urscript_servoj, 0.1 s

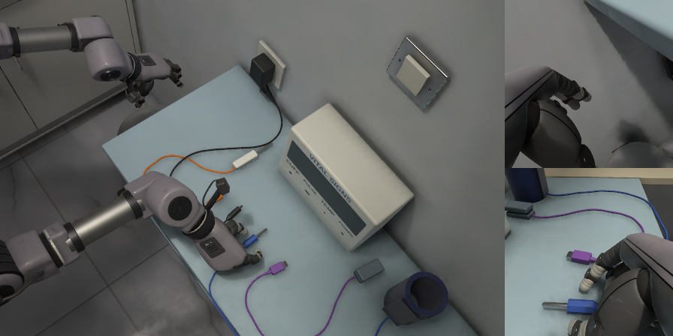R joints 6 12 79 -28 -66 123, 514 -472 833, 56 -3 -83, -20 -97 -10, 21, tips 15 22 124, 23 71 126, 5 44 75, -11 40 66, -27 38 60. L joints 30 -16 40 153 36 -160, 595 -12 734, 0 0 -100, -100 0 0, 96, tips 15 12 123, 26 -105 124, 5 -106 125, -16 -106 122, -40 -102 103. Torso joints 516. Camera 270 -651 1855, 31 27 -91, 79 -61 9
servoj([0.1081, 0.2123, 1.3873, -0.4955, -1.1533, 2.1424]) # right
rq_move(200) # right
set_thumb([0.015, 0.022, 0.124]) # right
set_index([0.023, 0.071, 0.126]) # right
set_middle([0.005, 0.044, 0.075]) # right
set_ring([-0.011, 0.040, 0.066]) # right
set_little([-0.027, 0.038, 0.060]) # right
servoj([0.5229, -0.2730, 0.7037, 2.6704, 0.6300, -2.7855]) # left
rq_move(0) # left
set_thumb([0.015, 0.012, 0.123]) # left
set_index([0.026, -0.105, 0.124]) # left
set_middle([0.005, -0.106, 0.125]) # left
set_ring([-0.016, -0.106, 0.122]) # left
set_little([-0.040, -0.102, 0.103]) # left
set_torso([0.516])

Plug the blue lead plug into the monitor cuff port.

servoj([0.1054, 0.2111, 1.3859, -0.4952, -1.1522, 2.1435]) # right
rq_move(206) # right
set_thumb([0.015, 0.024, 0.124]) # right
set_index([0.023, 0.069, 0.126]) # right
set_ring([-0.011, 0.040, 0.065]) # right
servoj([0.5208, -0.2728, 0.7068, 2.6716, 0.6310, -2.7873]) # left
